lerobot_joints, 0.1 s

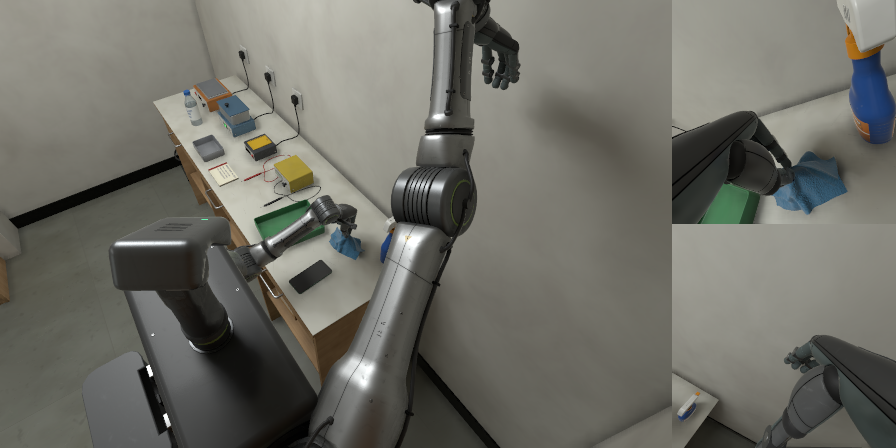R joints 120 -1 36 11 -113 33, 699 122 1627, 0 0 -100, 100 0 0, 114, tips 18 -13 147, 25 124 148, 5 125 149, -15 125 145, -33 123 122. L joints 13 26 106 7 -87 35, 615 441 931, 0 0 -100, -88 -47 0, 0, tips 18 -46 148, 19 -64 150, 8 -52 87, -12 -48 77, -25 -46 69. Torso joints 878. Camera 76 -340 2038, 35 57 -74, 83 -56 -3
{"right_j1.pos": 119.7, "right_j2.pos": -0.6, "right_j3.pos": 35.9, "right_j4.pos": 11.3, "right_j5.pos": -113.1, "right_j6.pos": 32.9, "right_grip.pos": 100, "right_thumb_x.pos": 17.7, "right_thumb_y.pos": -12.7, "right_thumb_z.pos": 147.0, "right_index_x.pos": 25.1, "right_index_y.pos": 124.1, "right_index_z.pos": 148.4, "right_middle_x.pos": 4.7, "right_middle_y.pos": 124.6, "right_middle_z.pos": 149.1, "right_ring_x.pos": -14.9, "right_ring_y.pos": 125.1, "right_ring_z.pos": 144.7, "right_little_x.pos": -33.4, "right_little_y.pos": 123.0, "right_little_z.pos": 122.4, "left_j1.pos": 12.9, "left_j2.pos": 26.1, "left_j3.pos": 106.2, "left_j4.pos": 6.6, "left_j5.pos": -86.7, "left_j6.pos": 34.9, "left_grip.pos": 0, "left_thumb_x.pos": 17.6, "left_thumb_y.pos": -46.2, "left_thumb_z.pos": 148.4, "left_index_x.pos": 19.4, "left_index_y.pos": -64.2, "left_index_z.pos": 149.5, "left_middle_x.pos": 7.6, "left_middle_y.pos": -51.6, "left_middle_z.pos": 86.9, "left_ring_x.pos": -11.9, "left_ring_y.pos": -48.0, "left_ring_z.pos": 76.9, "left_little_x.pos": -25.0, "left_little_y.pos": -46.4, "left_little_z.pos": 69.5, "t1.pos": 878.1}

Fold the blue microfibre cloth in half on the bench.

{"right_j1.pos": 119.7, "right_j2.pos": -0.6, "right_j3.pos": 36.0, "right_j4.pos": 11.3, "right_j5.pos": -113.1, "right_j6.pos": 32.9, "right_grip.pos": 100, "right_thumb_x.pos": 17.7, "right_thumb_y.pos": -12.6, "right_thumb_z.pos": 147.0, "right_index_x.pos": 25.1, "right_index_y.pos": 124.1, "right_index_z.pos": 148.4, "right_middle_x.pos": 4.7, "right_middle_y.pos": 124.6, "right_middle_z.pos": 149.1, "right_ring_x.pos": -14.9, "right_ring_y.pos": 125.1, "right_ring_z.pos": 144.7, "right_little_x.pos": -33.4, "right_little_y.pos": 122.9, "right_little_z.pos": 122.4, "left_j1.pos": 12.9, "left_j2.pos": 26.1, "left_j3.pos": 106.2, "left_j4.pos": 6.6, "left_j5.pos": -86.7, "left_j6.pos": 34.8, "left_grip.pos": 0, "left_thumb_x.pos": 17.8, "left_thumb_y.pos": -47.5, "left_thumb_z.pos": 147.7, "left_index_x.pos": 19.5, "left_index_y.pos": -61.9, "left_index_z.pos": 149.1, "left_middle_x.pos": 7.7, "left_middle_y.pos": -51.7, "left_middle_z.pos": 86.2, "left_ring_x.pos": -11.9, "left_ring_y.pos": -48.0, "left_ring_z.pos": 76.5, "left_little_x.pos": -24.6, "left_little_y.pos": -46.4, "left_little_z.pos": 69.5, "t1.pos": 878.1}
